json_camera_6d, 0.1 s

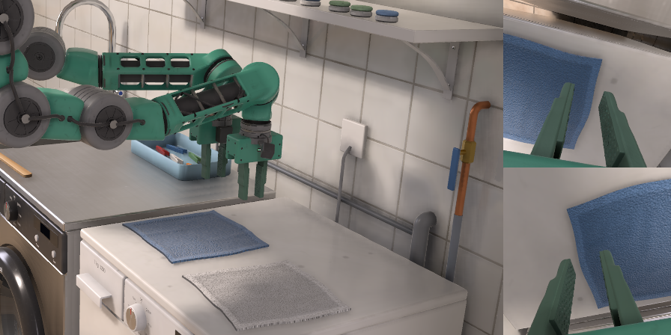R -2 65 1772, -7 96 29, -83 10 -54, 30. L -87 23 1893, -7 95 29, 84 -10 54, 30. Base. Camera 669, 7 -95 -29
{"right": {"position": [-0.002, 0.065, 1.772], "rotation": [0.548, 0.275, -0.790, -0.834, 0.103, -0.542], "gripper": 0.030}, "left": {"position": [-0.087, 0.023, 1.893], "rotation": [-0.545, -0.279, 0.790, 0.835, -0.101, 0.540], "gripper": 0.030}, "base": [0.000, 0.000, 0.000]}

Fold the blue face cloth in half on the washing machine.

{"right": {"position": [-0.004, 0.065, 1.774], "rotation": [0.548, 0.279, -0.788, -0.833, 0.103, -0.543], "gripper": 0.030}, "left": {"position": [-0.089, 0.022, 1.895], "rotation": [-0.545, -0.283, 0.789, 0.835, -0.100, 0.541], "gripper": 0.030}, "base": [0.005, -0.020, 0.000]}
